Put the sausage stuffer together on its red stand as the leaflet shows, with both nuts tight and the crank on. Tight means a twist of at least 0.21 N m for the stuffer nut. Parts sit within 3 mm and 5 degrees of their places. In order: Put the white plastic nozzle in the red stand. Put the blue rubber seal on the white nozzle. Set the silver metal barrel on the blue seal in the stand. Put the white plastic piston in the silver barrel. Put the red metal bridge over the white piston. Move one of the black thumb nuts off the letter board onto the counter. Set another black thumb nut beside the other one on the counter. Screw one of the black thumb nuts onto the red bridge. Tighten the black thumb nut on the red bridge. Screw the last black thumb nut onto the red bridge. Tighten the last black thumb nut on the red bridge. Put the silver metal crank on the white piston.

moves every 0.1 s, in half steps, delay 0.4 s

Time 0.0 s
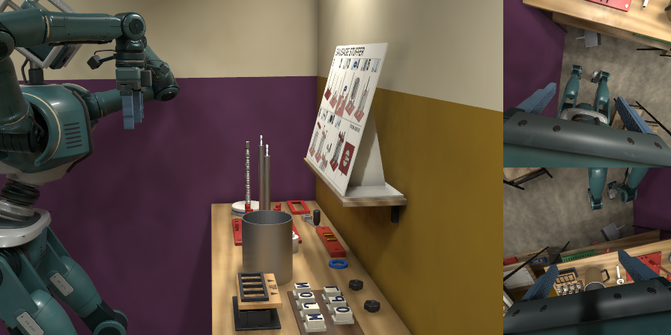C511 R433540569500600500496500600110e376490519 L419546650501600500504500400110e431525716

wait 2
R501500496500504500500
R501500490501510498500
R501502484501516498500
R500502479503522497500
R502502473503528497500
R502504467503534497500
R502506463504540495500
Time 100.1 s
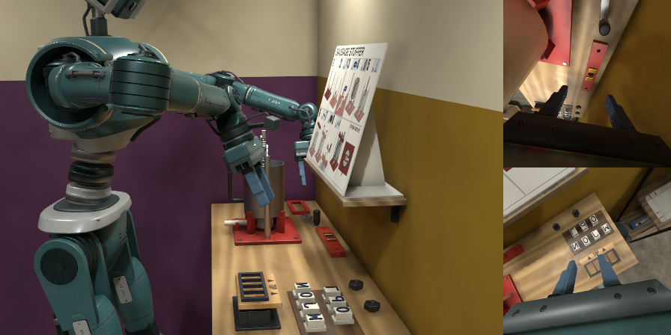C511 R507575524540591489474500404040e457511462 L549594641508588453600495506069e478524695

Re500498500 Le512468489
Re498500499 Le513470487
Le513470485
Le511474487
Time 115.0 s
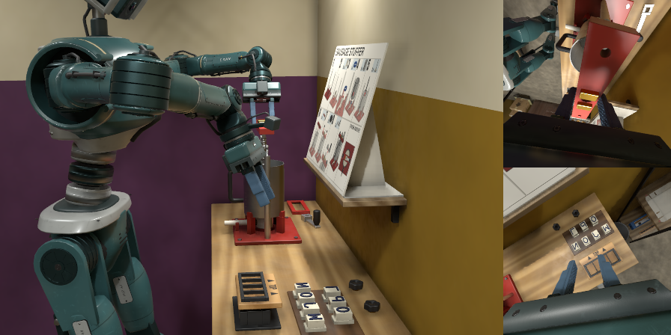C511 R507575524540591489474500404040e457511462 L510552651503588452600500506040e443510714

L501506498
L500506500
L500506500
L499508502
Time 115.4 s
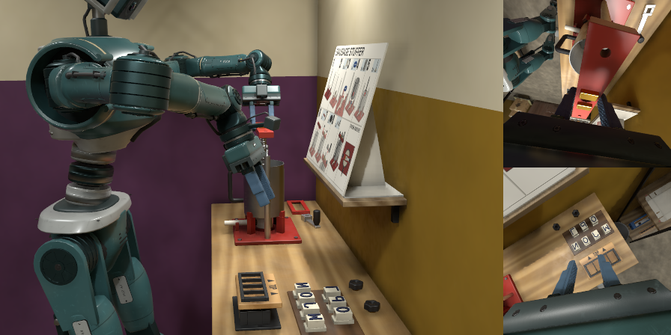C511 R507575524540591489474500404040e457511462 L509554651503588452600500506040e443511714

L500508500
L500508500
L500506500
L500504500
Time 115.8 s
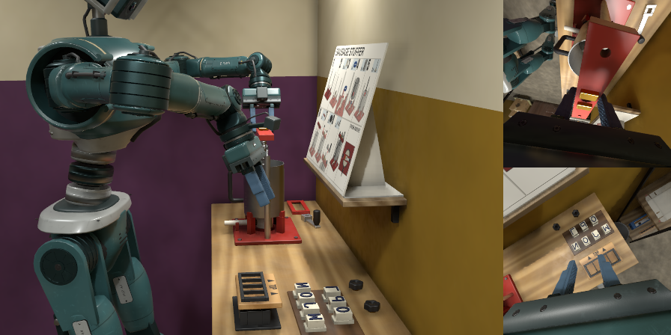C511 R507575524540591489474500404040e457511462 L510556650503588452600500506040e443511714

L500506500
L500508500
L500506500
L498508499500498500500
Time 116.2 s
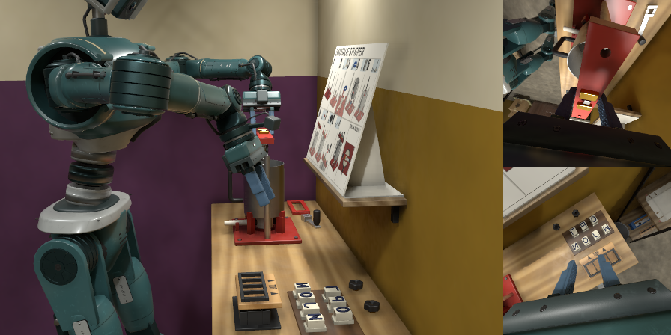C511 R507575524540591489474500404040e457511462 L510558650503588452600500506040e443511714

L496510499
L496508499
L496506499
L496506499
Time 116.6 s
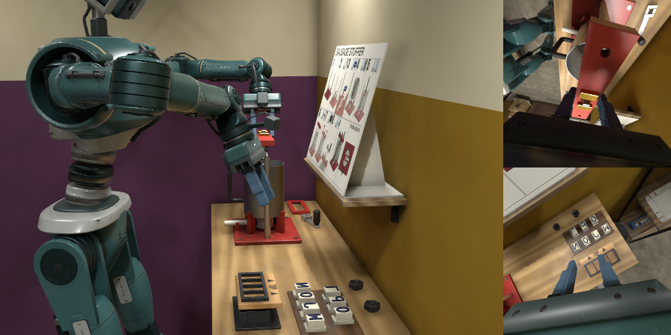C511 R507575524540591489474500404040e457511462 L510560651503588453600499506040e443511714

L496508499
L496508499
L496508501
L496508501
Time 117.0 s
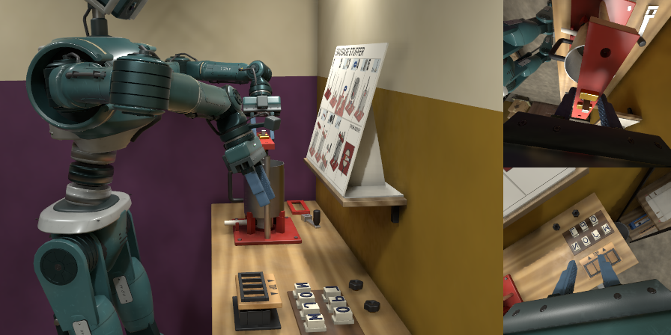C511 R507575524540591489474500404040e457511462 L510562651504588453600499506040e443512714

L496508501
L496508499
L496508499
L496508501
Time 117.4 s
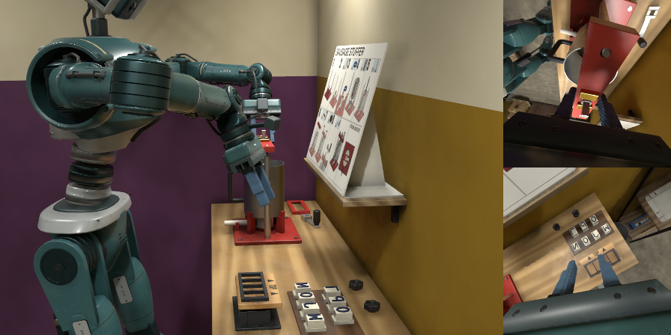C511 R507575524540591489474500404040e457511462 L510564651504588452600499506040e443512714

L496506501
L496506501
L498496499500500500500
hold
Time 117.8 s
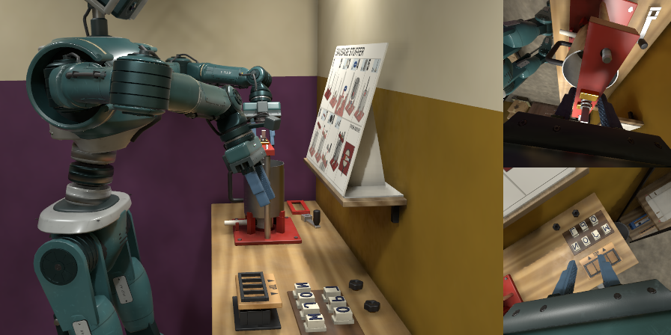C511 R507575524540591489474500404040e457511462 L510567651504588453600499506040e443512714

hold
hold
hold
hold
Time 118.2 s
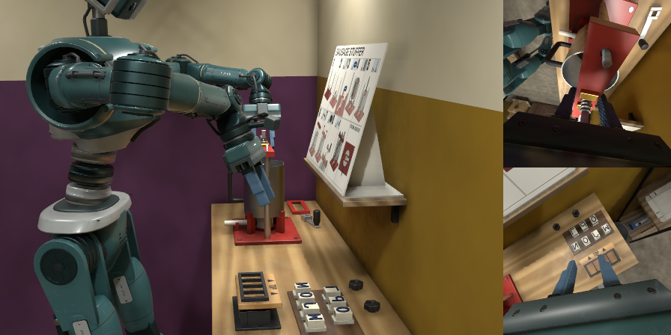C511 R507575524540591489474500404040e457511462 L510567651504588452600499506040e443512714

L496496499
L496496499497498501500
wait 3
L498496499500500500500
hold
hold
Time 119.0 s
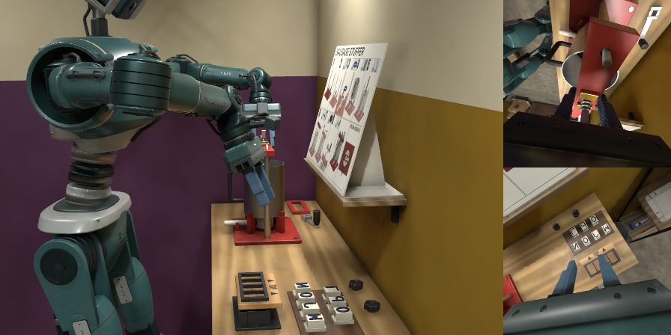C511 R507575524540591489474500404040e457511462 L510567651504588452600499506040e443512714

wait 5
L500500500500500500518
hold
hold
hold
L500500500
hold
hold
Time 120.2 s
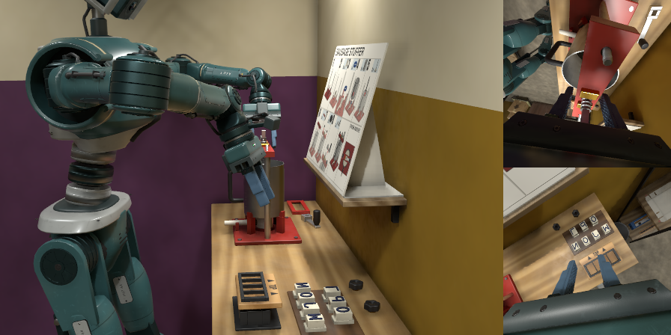C511 R507574524540591489474500404040e457511462 L510567650504588452600499506058e443512714

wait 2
L499496504
L500488506
L499478508
L500466513
L501458511
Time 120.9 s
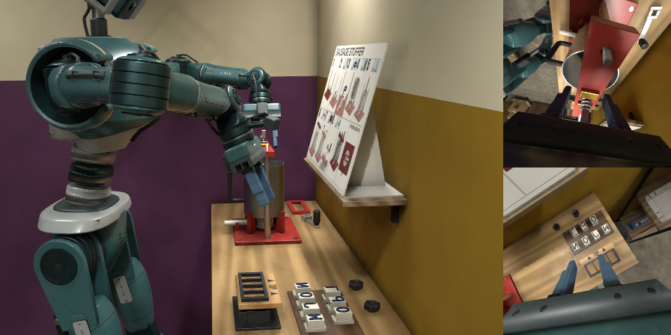C511 R507575524540591489474500404040e457511462 L510567651504588452600499506058e443512714

L500456506
L499458502
L499458497
L498460493
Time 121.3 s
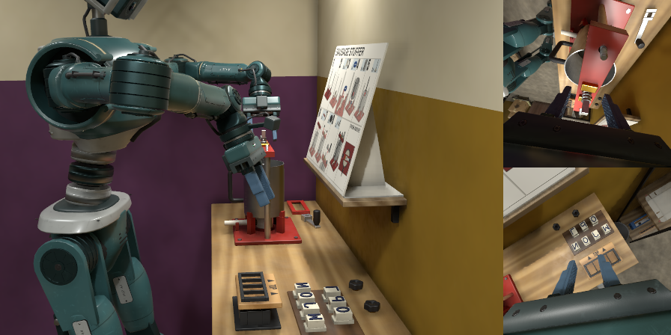C511 R507575524540591489474500404040e457511462 L510561653504588452600499506058e442512715

L499464489
L502472488
L501482490
L500490494
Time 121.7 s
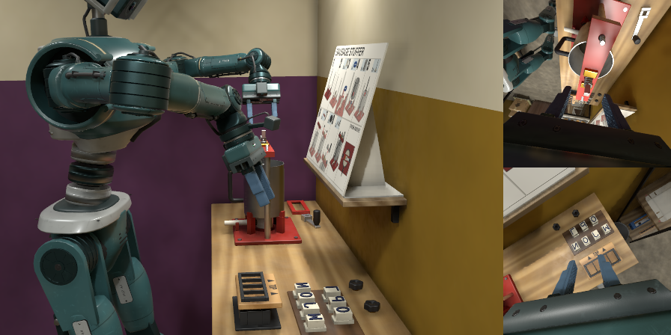C511 R507575524540591489474500404040e457511462 L510551653504588452600499506058e442511715

hold
hold
hold
hold
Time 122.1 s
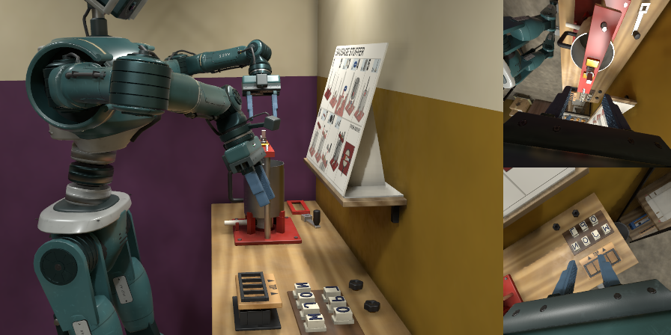C511 R507575524540591489474500404040e457511462 L510546651504588452600499506058e443510714

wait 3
R499502502500500500504
R499508508
R501518517499500497500
R504532527497498495500
R509544537498498493500
R514552542499498491500
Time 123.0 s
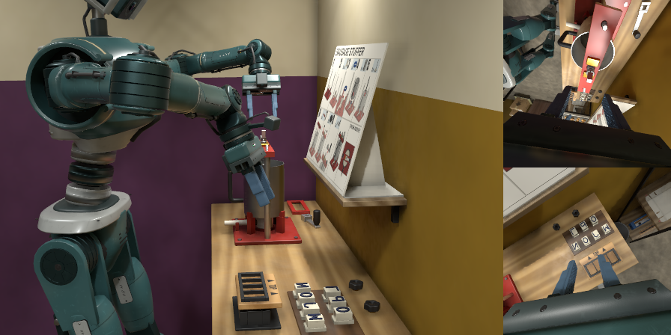C511 R507575524540591489474500404044e458511463 L510546651504588452600499506058e443510714

R515554545499498491500
R518552542498498493500
R517550539498498493500e533530540
R520552536499498491500
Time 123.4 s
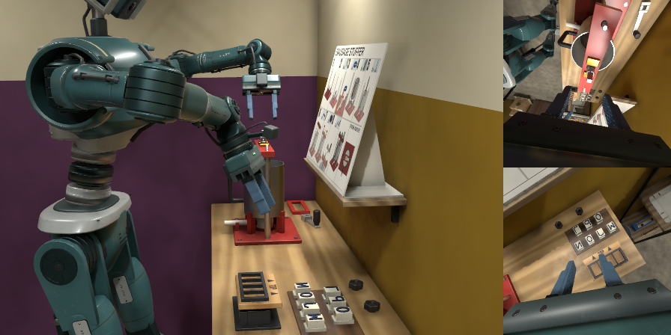C511 R509583531544589488475500403044e465517469 L510546651504588452600499506058e443510714

R526552531499498491500
R527548526498498493500
R527546519498498493500
R529546514499496491500e509524524
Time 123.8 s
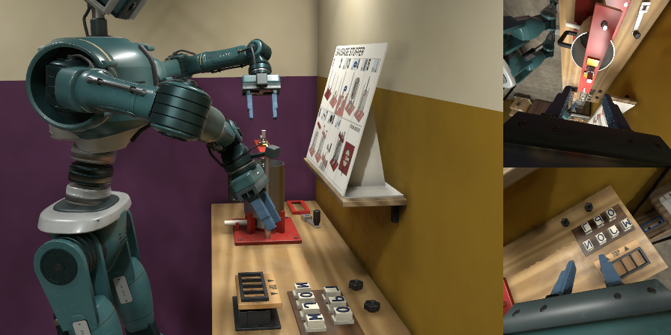C511 R512593539548587488476500403044e471523476 L510546651504588452600499506058e443510714

R530544510499496491500
R535546509501494492500
R539548509501494492500
R544546508499492491500
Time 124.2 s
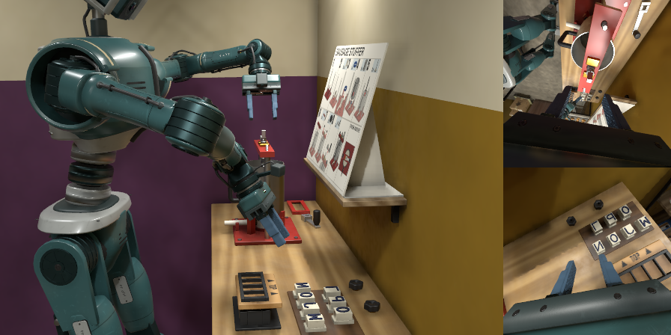C511 R518604545553584487477499403044e475530484 L510546651504588452600499506058e443510714

R548546509499492491500
R552540508499492491500e509518530
R553530506498492493500
R552520500499488496500
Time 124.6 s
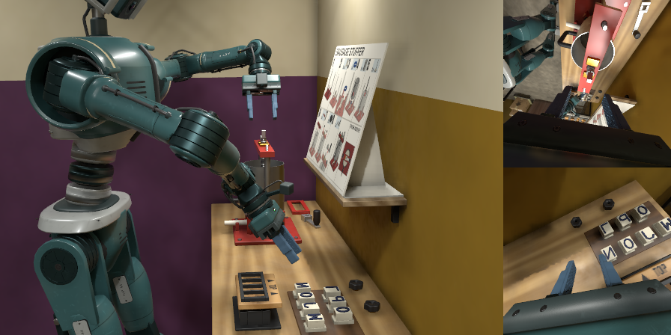C511 R527616547560580489481500402044e477538490 L510546651504588452600499506058e443510714

R546514494501484498500
R536508493500486500500
R523502495500490500500
R511500497
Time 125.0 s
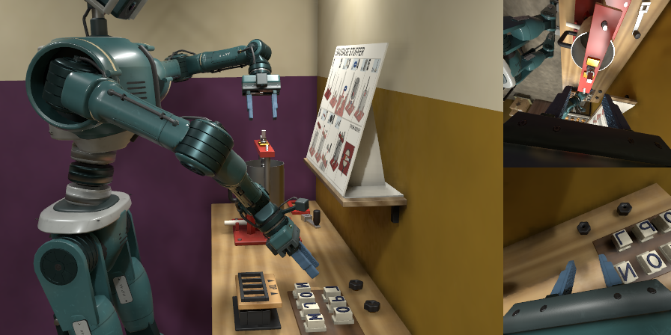C511 R537623549564576491487500401044e478541495 L510546651504588452600499506058e443510714

hold
hold
hold
hold
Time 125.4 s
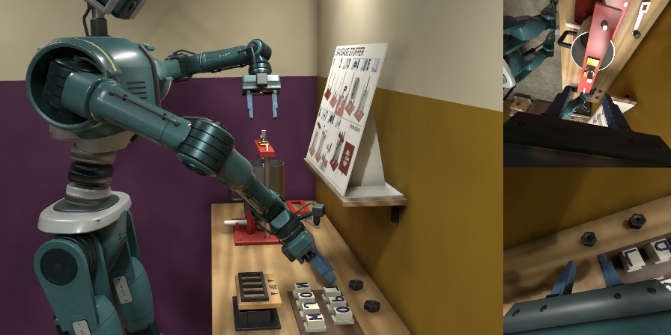C511 R545625548565576497497500400044e479541496 L510546651504588452600499506058e443510714

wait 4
R507498498500498500500
R514498494500494500500
R522500490500492500500
R526502490502490501500
R530502491502486501500e506488502
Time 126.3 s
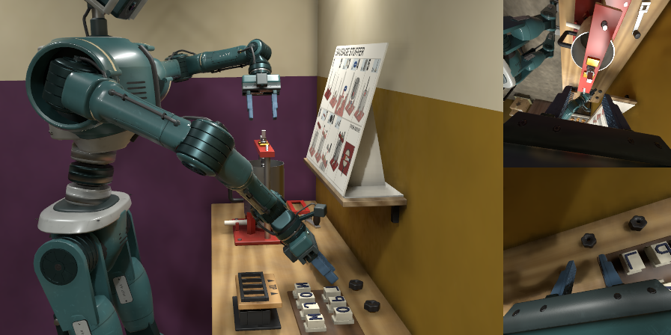C511 R546625547565576498497500400044e478540495 L510546651504588452600499506058e443510714

R531502489500486500500
R528506497500488500500
R527510500500492500500
R525514502500494500500
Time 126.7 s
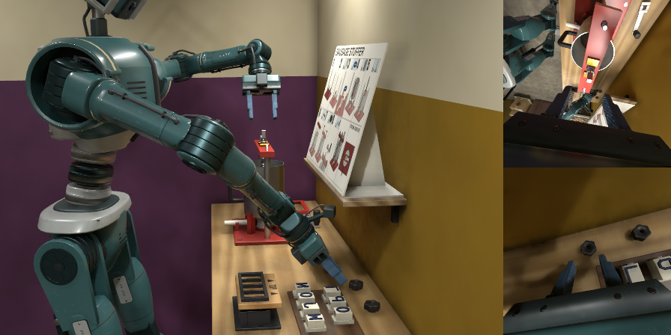C511 R551625545565576503504500400044e479540495 L510546651504588452600499506058e443510714

R521516500500496500500
R514514502500496500500
R510510501
hold
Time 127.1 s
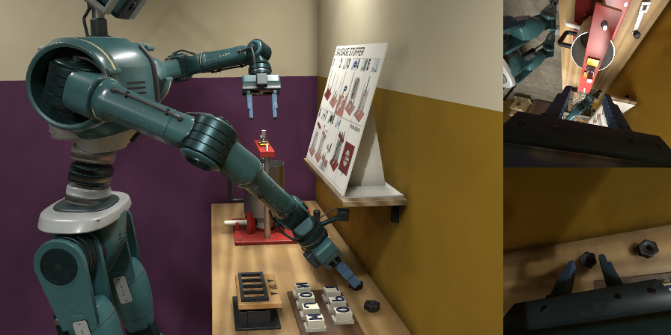C511 R558627545565576508513500401044e480539498 L510546651504588452600499506058e443510714

hold
hold
R500498500500500500460
R500500500500500500460
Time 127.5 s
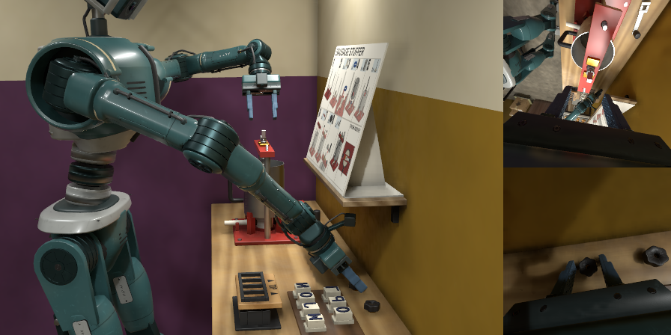C511 R561630545564576510514500401044e481541501 L510546651504588452600499506058e443510714

R500500500500500500460
R500500500500500500465
hold
hold
hold
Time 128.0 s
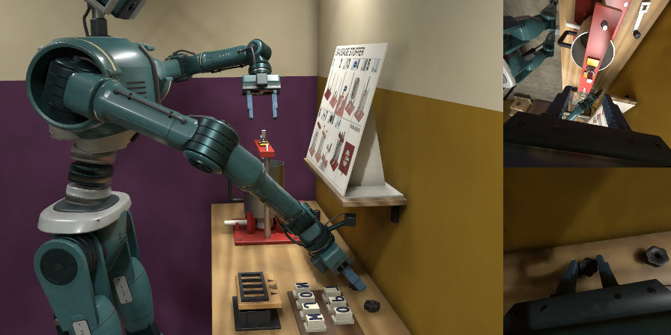C511 R560630545565576510514500401033e481541501 L510546651504588452600499506058e443510714

hold
R497490503
R493482508500504500500
R484482512500508500500
R474488517500512500500e501494496
R466492521500514500500
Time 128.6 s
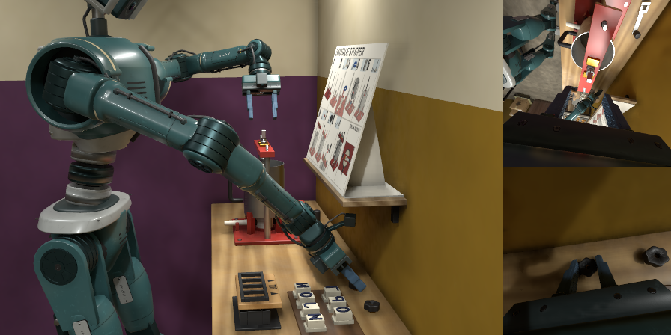C511 R560629545564576510514500401032e481541501 L510546651504588452600499506058e443510714

R463492524500516500500
R460496527500518500500
R457498530500518500500
R457498530500518500500
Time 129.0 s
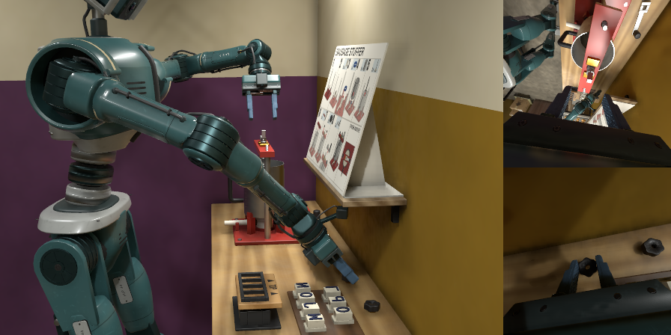C511 R556626548565576505508500400032e481539499 L510546651504588452600499506058e443510714

R457500530500518500500e503510522
R455502528498516499500
R452502526498512499500
R450504526500512500500
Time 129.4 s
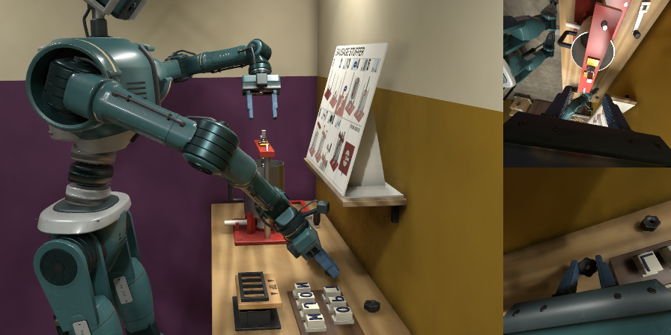C511 R547625554565576497494500400032e480541501 L510546651504588452600499506058e443510714

R450504526500512500500
R450502526500510500500
R452502524500510500500
R455504521500510500500e498512525
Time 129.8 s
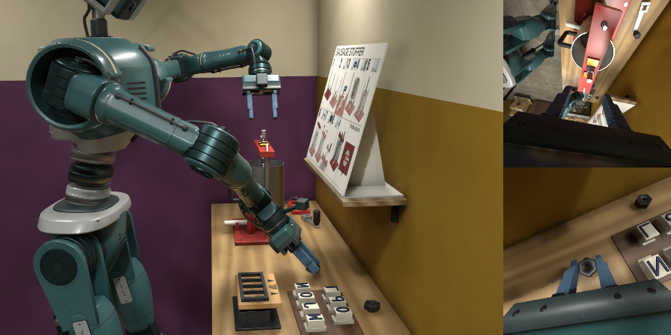C511 R535625561565575488482500402032e480545506 L510546651504588452600499506058e443510714

R460508519500510500500e503502528
R467514517499508502500e507498530
R475518513499506502500
R483516507
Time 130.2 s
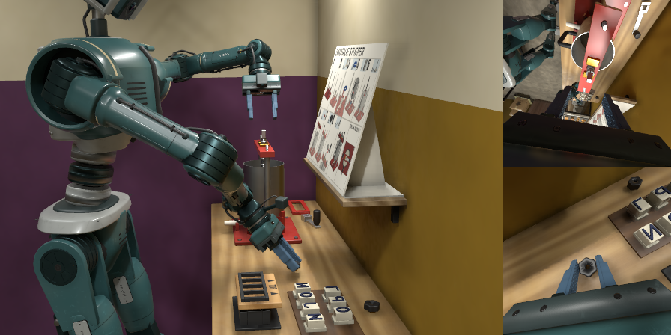C511 R524626566564575483474500403032e480549510 L510546651504588452600499506058e443510714

R488514505
R495508503
R497504501
hold
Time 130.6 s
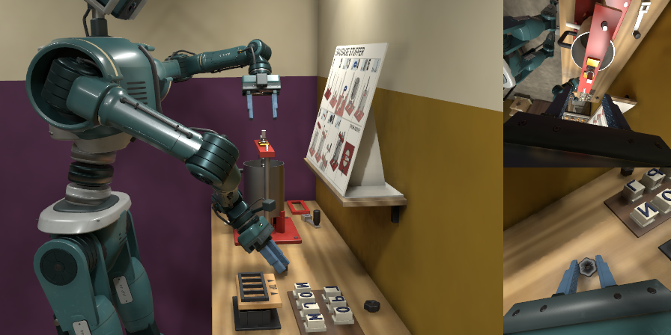C511 R519629568562576480469500405032e480549514 L510546651504588452600499506058e443510714

hold
R500500500500500500500
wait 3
R500500500500500500515
hold
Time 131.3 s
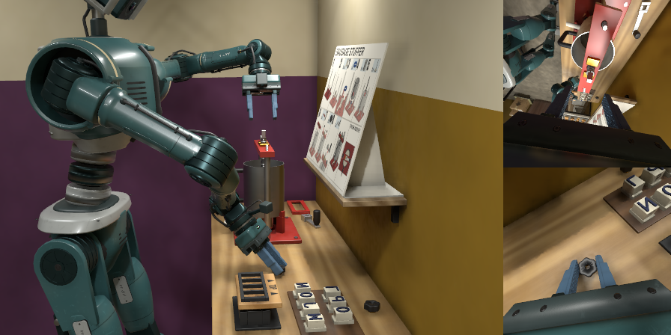C511 R518630569563575480470500405032e480551515 L510546651504588452600499506058e443510714

hold
hold
hold
hold
R500498500
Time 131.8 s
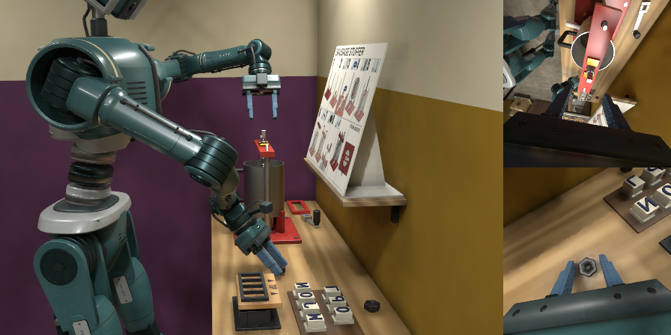C511 R518630569563575480470500405047e480551515 L510546651504588452600499506058e443510714

R500494500
R500488500
R499480502
R499478502
R499484502502500501500
R499492502
R500496500
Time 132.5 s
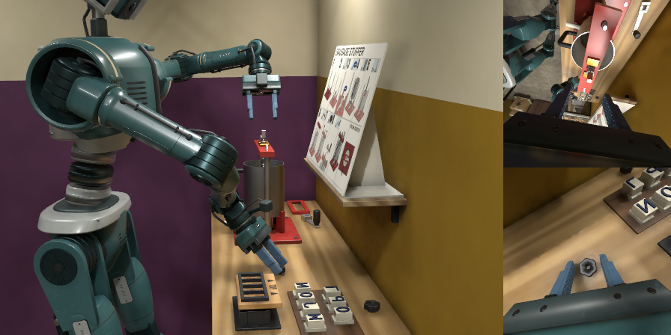C511 R518628569563575480470500405047e480549515 L510546651504588452600499506058e443510714

hold
hold
R508500496500498500500
R520500492500496500500
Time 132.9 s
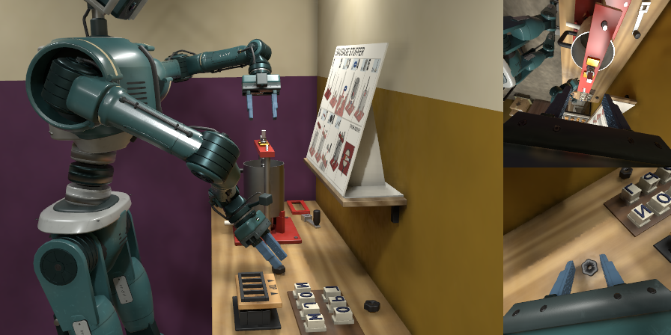C511 R518625569562576481470501405047e481548514 L510546651504588452600499506058e443510714

R535500484498492499500
R547500479498490499500
R554500475500488500500
R554500471500488500500
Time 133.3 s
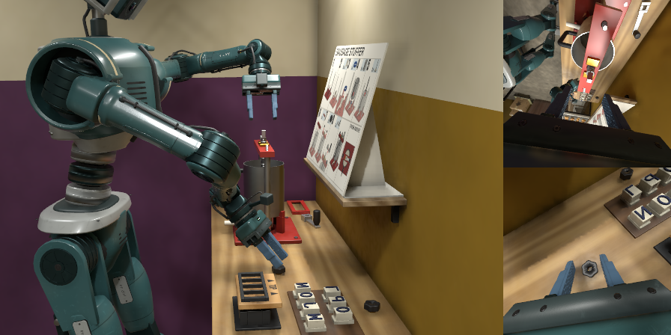C511 R520625569563576481471501404047e481548513 L510546651504588452600499506058e443510714

R552500469500488500500e504478476
R550500470500488500500
R548498469501488498500
R547500467501488498500
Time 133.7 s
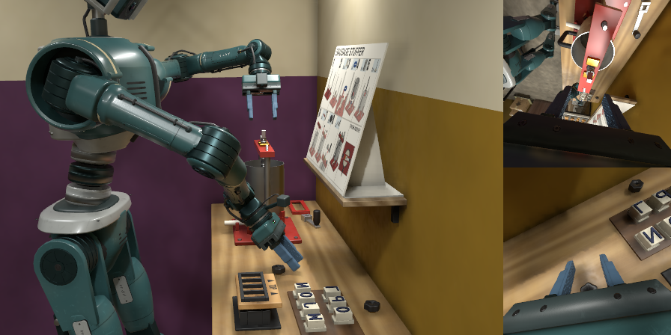C511 R529625564564575485478500402047e481545510 L510546651504588452600499506058e443510714

R551502466500488500500
R553504467500488500500e501486490
R554504463500488500500
R550504462500490500500
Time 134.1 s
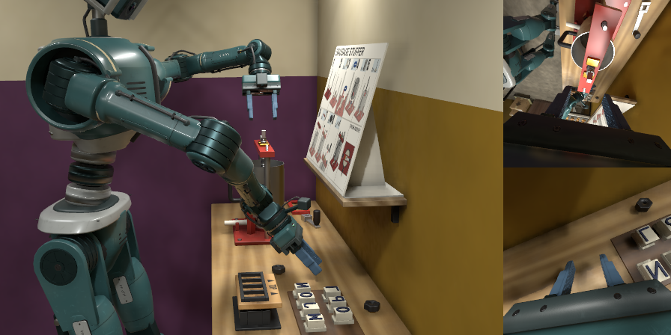C511 R540625557566575491487500401047e482541505 L510546651504588452600499506058e443510714

R541504457501490498500
R534502454501490498500
R522500450500492500500
R512498449500494500500e494486473
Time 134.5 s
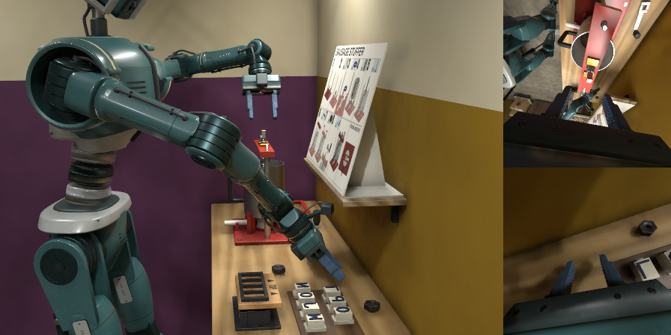C511 R553626548566575497497500400047e481539501 L510546651504588452600499506058e443510714

R508498442
R507500439500498500500
R505502441
R501502444500498500500
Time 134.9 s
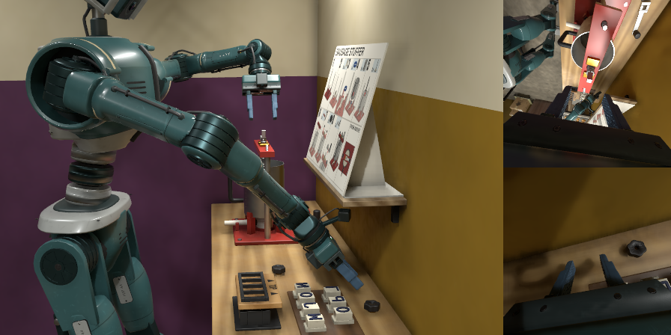C511 R558626539566575501502500400047e480538498 L510546651504588452600499506058e443510714

R500502448
R501500452500498500500
R500500466
R502500480
